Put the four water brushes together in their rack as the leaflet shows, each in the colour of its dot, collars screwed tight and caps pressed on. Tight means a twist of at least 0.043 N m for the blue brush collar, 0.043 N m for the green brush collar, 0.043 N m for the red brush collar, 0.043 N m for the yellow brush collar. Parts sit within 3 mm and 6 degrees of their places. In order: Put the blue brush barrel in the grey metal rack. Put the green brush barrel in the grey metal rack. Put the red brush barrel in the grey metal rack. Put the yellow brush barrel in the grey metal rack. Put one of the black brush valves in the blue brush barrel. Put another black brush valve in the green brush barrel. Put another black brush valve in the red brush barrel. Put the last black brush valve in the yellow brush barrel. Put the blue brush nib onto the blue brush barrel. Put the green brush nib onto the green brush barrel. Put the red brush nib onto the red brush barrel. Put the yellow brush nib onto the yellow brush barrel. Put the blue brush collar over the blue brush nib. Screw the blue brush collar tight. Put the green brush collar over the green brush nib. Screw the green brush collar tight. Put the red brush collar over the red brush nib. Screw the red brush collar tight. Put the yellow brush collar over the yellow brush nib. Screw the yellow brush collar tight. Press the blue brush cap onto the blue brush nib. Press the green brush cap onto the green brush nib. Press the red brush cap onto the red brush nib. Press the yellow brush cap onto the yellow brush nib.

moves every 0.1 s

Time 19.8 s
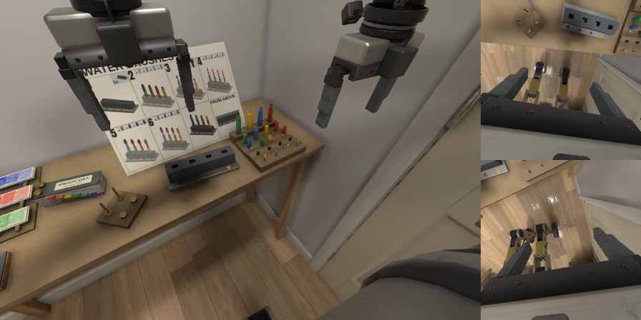C545 R550551328500600500591500540110e611504290 L468542314500600500591500540110e414506270

hold
B500500504
B500500515
B500500530
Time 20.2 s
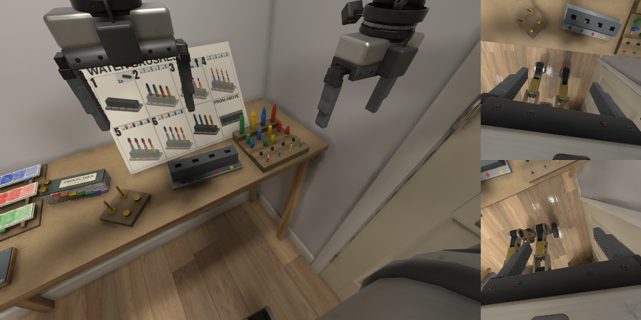C545 R549551328500600500591500541110e611504290 L467542314500600500591500542110e414506270

R499500500 L499500500 B500500545
B500500556
R499500500 L499500500 B500500565
R499500500 B500500570
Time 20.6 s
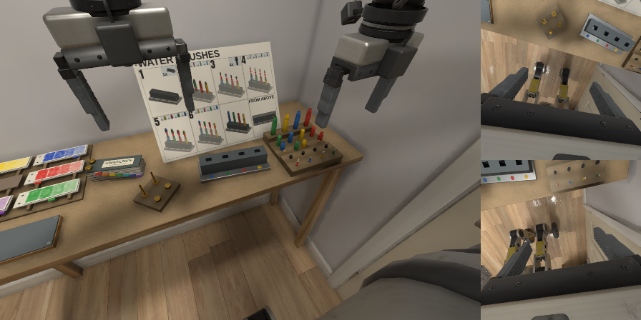C545 R543552333500600500590500544110e607506294 L461543316500600500590500544110e410508273

L499500499 B500500572
B500500571
L500500500 B500500567
B500500558
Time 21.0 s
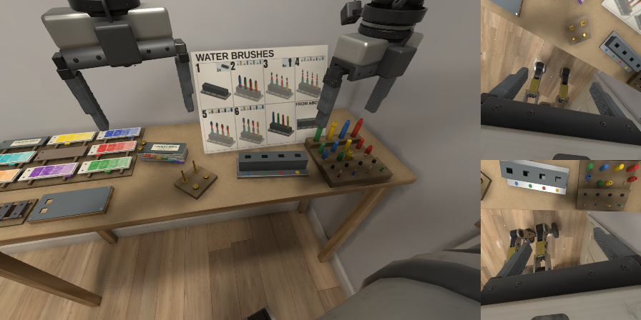C545 R549548324500600500591500542110e612501285 L466539309500600500591500542110e415504266

B500500547
L501500500 B500500534
R501500500 B500500519
hold
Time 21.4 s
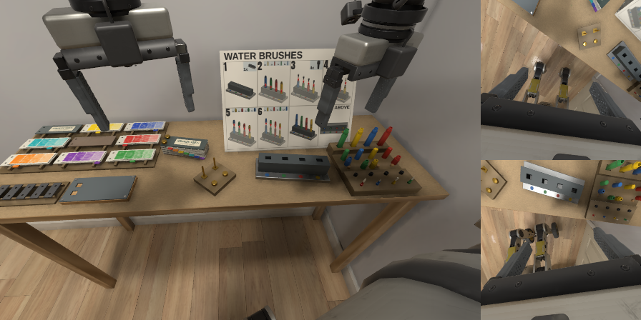C545 R547550328500600500591500541110e608503290 L465541313500600500591500541110e411506269

R502500500 L501500500
R501500500 L501500500
hold
hold
hold
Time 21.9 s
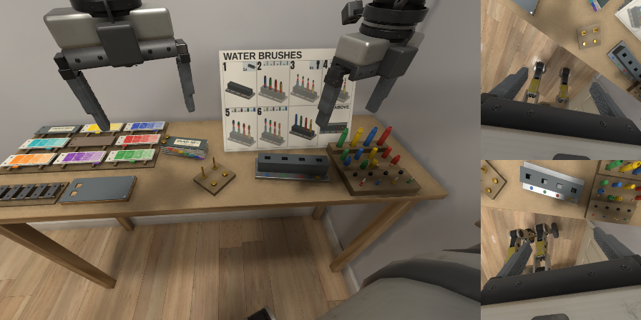C545 R548550328500600500591500541110e608504290 L465541314500600500591500541110e411506270

hold
R499500500
R497501498499502502500
R493501496498505505500
R489501495497507508500e502501497
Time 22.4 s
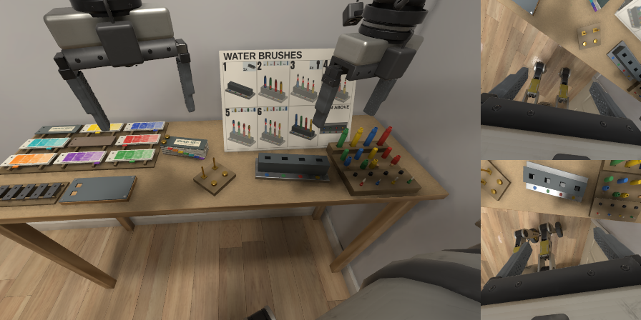C545 R545550327495600498593505536110e609504290 L465541314500600500591500541110e411506270

R485501493496509510500e502500496
R481500491494512512500e503502496
R476498489492515515500e504504496
R472495488490518517500e505505495
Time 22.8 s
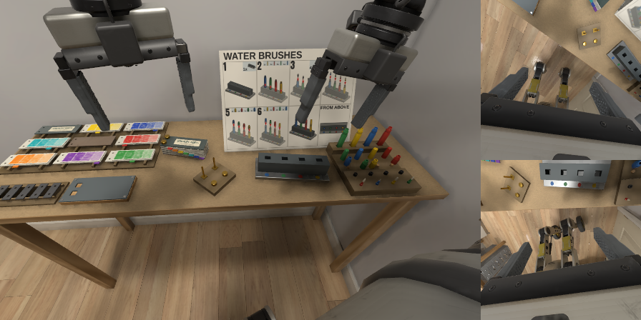C545 R536550322475596491595526516110e610505288 L465541314500600500591500541110e411506270

R469492487487521519500e505506495
R467488488484524520500e506508495
R465483489480526522500e506509495
R464477491476527523500e507509494
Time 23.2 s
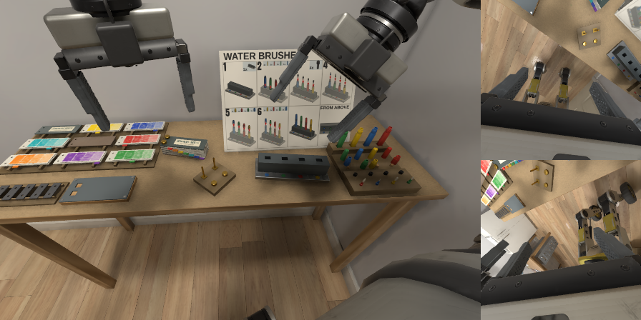C545 R522544317442580483581552472110e612507286 L465541314500600500591500541110e411506270

R464471494472529524500e506509494
R466465498467531525500e506511494
R469460503462531525500e507513495
R474457510457531526500e505512496
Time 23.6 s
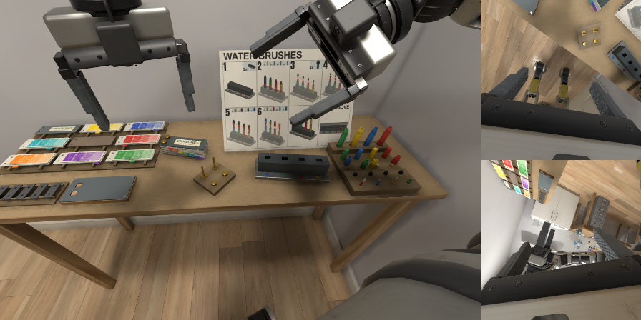C545 R508528317411544485536544418110e614511283 L465541314500600500591500541110e411506270

R480456518452530526500e505513497
R487457526447529526500e505515498
R494461533443527527500e504515499
R502468539439526528500e503513498
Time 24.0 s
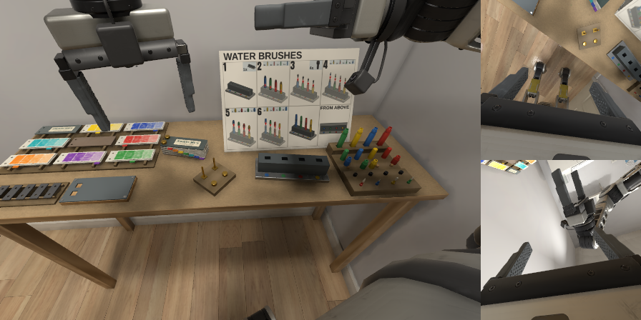C545 R504511329400502509491471405110e616517282 L465541314500600500591500541110e411506270

R509478546436525528500e503511498
R516490550435524528500e501511500
R523504552435523528500
R529516551437524528500
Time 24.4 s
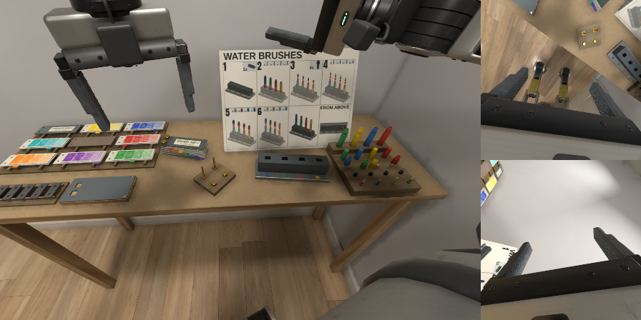C545 R512509351414490549497403476110e617521281 L465541314500600500591500541110e411506270

R534529548439526526500
R537538542443527524500e501508500
R539544535448528521500e500509502
R539546526452528518500e499508504
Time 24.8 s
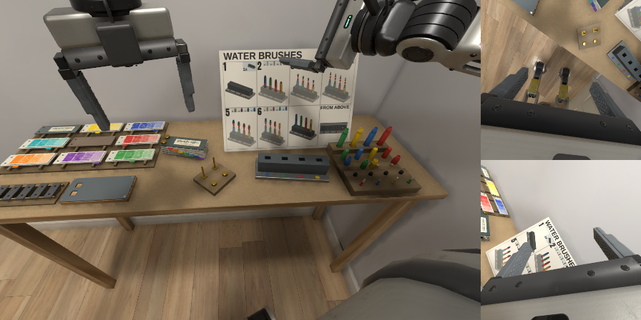C545 R527525367439519577536420548110e618524281 L465541314500600500591500541110e411506270

R538547517455528515500e499507505
R536547508459527513500e499507506
R533545500461526511500e498506506
R530542492463525509500e497504508
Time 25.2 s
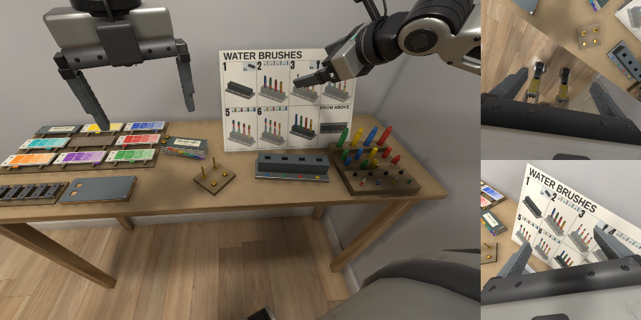C545 R542545369462557573571467562110e617526283 L465541314500600500591500541110e411506270

R526538485466523506500e498504507
R524533481468522504500e498504508
R522527477470521502500e496503508
R519522475472519501500e496503508
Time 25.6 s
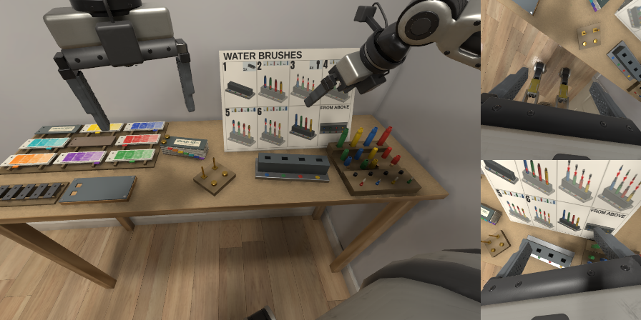C545 R552558361478584549590497544110e616528286 L465541314500600500591500541110e411506270

R517516475475517499500
R516511476477515498500
R515507478480513497500
R515504481483511496500
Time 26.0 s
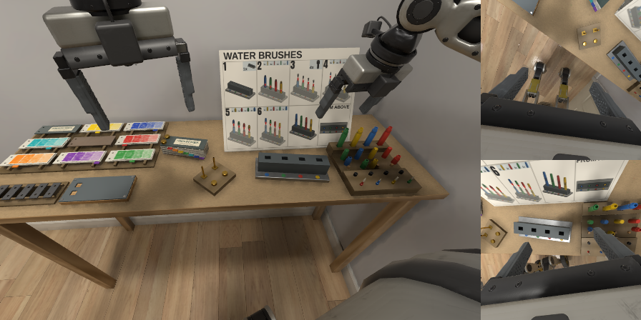C545 R559563350489597523597506523110e615529289 L465541314500600500591500541110e412506270

R513501483485509495500
R512499485487508495500
R510498488490507496500e498499504
R508498490492506497500e498498503
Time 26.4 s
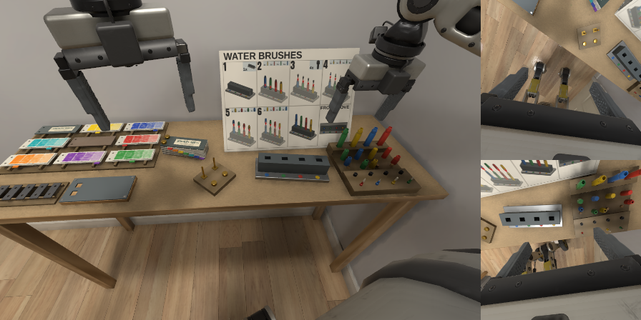C545 R564562344496600507599503511110e613529291 L465541313500600500591500541110e412506270

R507498492493504497500e497499504
R505499495495503497500e498499503 Le500500499
R503499497497502498500
R502498498
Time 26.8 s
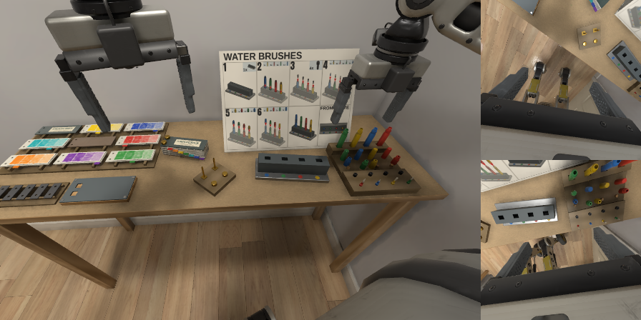C545 R565562342500600500600500507110e613529292 L465541313500600500591500541110e411506269

R501500499
hold
hold
R505501504
R511502509
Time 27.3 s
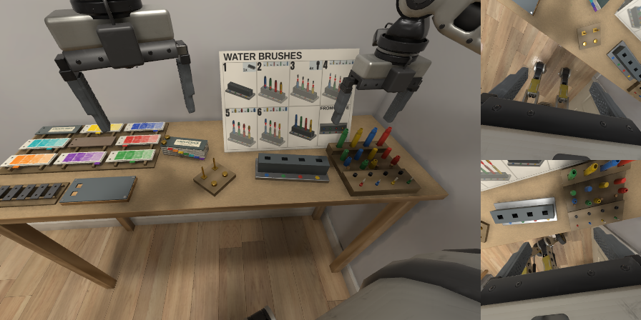C545 R566562343500600500600500507110e613529292 L465541314500600500591500541110e411506270

R520506516
R528510523500500500460
R534515528500500500460
R536520529500500500460
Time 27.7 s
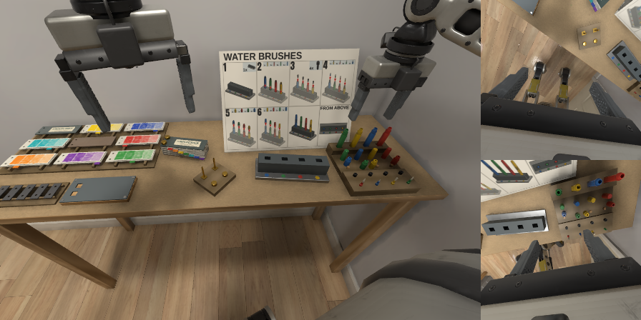C545 R577566352500600500600500507070e613530292 L465541314500600500591500541110e411506270

R536523530500500500460
R536523529500500499464
R533523527
R529521524
